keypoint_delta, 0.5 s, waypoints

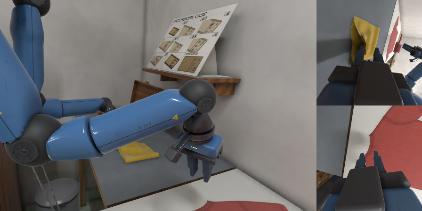R 128 283 446, 20 94 28, 81 1 -59, 28. L -109 371 832, 66 55 -51, 28 -81 -52, 30. Base. Camera 420, 2 24 97, 100 -6 0

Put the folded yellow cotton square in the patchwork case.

R500500501500500498500500498 L507462480462544494467530513 B500500499
